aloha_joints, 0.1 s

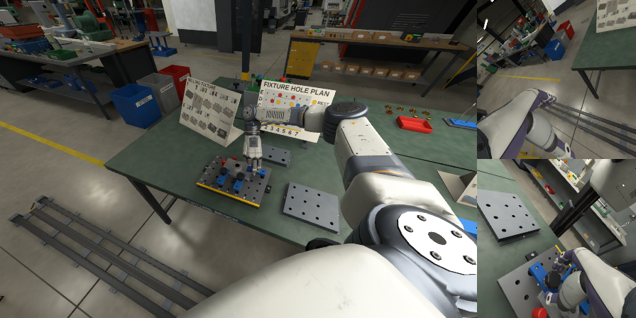R joints 82 47 -100 70 119 -98 -132, 503 -320 957, 0 1 -100, -90 45 0, 45, tips 15 17 124, 24 76 125, 7 77 125, -10 40 66, -21 39 59. L joints -7 75 45 119 80 -95 18, 412 464 1215, 0 0 -100, -100 0 0, 96, tips 15 12 123, 21 -106 124, 4 -106 125, -13 -107 122, -28 -104 102. Torso joints 779. Base. Head -28 47. Camera 121 -37 1491, 61 -32 -73, -47 -88 0
[-0.117, 1.308, 0.779, 2.071, 1.404, -1.661, 0.308, 1.00, 0.015, 0.012, 0.123, 0.021, -0.106, 0.124, 0.004, -0.106, 0.125, -0.013, -0.107, 0.122, -0.028, -0.104, 0.102, 1.439, 0.823, -1.750, 1.230, 2.072, -1.706, -2.311, 0.47, 0.015, 0.017, 0.124, 0.024, 0.076, 0.125, 0.007, 0.077, 0.125, -0.010, 0.040, 0.066, -0.021, 0.039, 0.059, 0.779, 0.000, 0.000, 0.000, -0.485, 0.813]

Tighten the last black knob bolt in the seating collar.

[-0.116, 1.309, 0.781, 2.074, 1.405, -1.663, 0.312, 1.00, 0.015, 0.012, 0.123, 0.021, -0.106, 0.124, 0.004, -0.106, 0.125, -0.013, -0.107, 0.122, -0.028, -0.104, 0.102, 1.447, 0.793, -1.760, 1.229, 2.011, -1.759, -2.403, 0.47, 0.015, 0.017, 0.124, 0.024, 0.077, 0.125, 0.007, 0.077, 0.125, -0.010, 0.040, 0.066, -0.021, 0.039, 0.059, 0.780, 0.000, 0.000, 0.000, -0.484, 0.813]
